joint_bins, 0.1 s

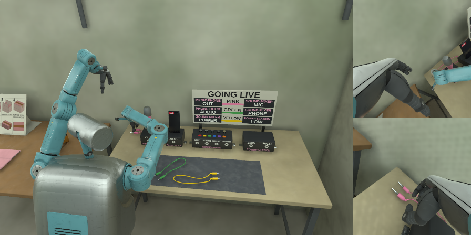R joints 117 10 -85 71 60 -80 64, 715 -25 55, 1 0 -100, 100 -2 1, 14, tips 17 25 106, 18 65 108, 6 43 74. L joints 164 -10 -59 23 70 -115 33, 542 30 446, 0 0 -100, -100 0 0, 96, tips 15 12 123, 21 -106 124, 4 -106 125. Torso joints 85. Base. Camera -618 -588 967, 84 17 -51, 17 -98 -6

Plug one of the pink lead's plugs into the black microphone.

124 127 127 122 126 133 125 28 128 128 128 128 127 128 128 129 128 128 128 128 127 128 128 128 255 128 128 128 128 128 128 128 128 128 128 128 128 128
